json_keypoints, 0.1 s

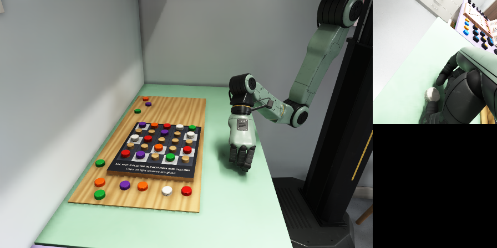R 455 319 9, 0 0 -100, 16 99 0, 21, tips 22 28 129, 23 84 130, 8 52 90, -13 49 80. Base. Camera 672 979 527, -4 -87 -48, -100 4 1
{"arm": {"points": [455.0, 319.7, 128.5, 451.4, 299.0, 8.6, 458.1, 339.8, 8.4], "thumb": [21.9, 27.8, 128.6], "index": [22.6, 84.1, 129.8], "middle": [7.7, 52.4, 89.6], "ring": [-13.4, 48.7, 79.6]}, "base": [0.0, 0.0, 0.000]}

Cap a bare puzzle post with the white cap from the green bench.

{"arm": {"points": [455.5, 319.8, 118.9, 452.2, 300.8, -1.1, 458.4, 338.5, -1.2], "thumb": [21.9, 31.3, 128.6], "index": [22.6, 81.6, 130.8], "middle": [7.7, 52.6, 89.0], "ring": [-13.3, 48.7, 79.7]}}
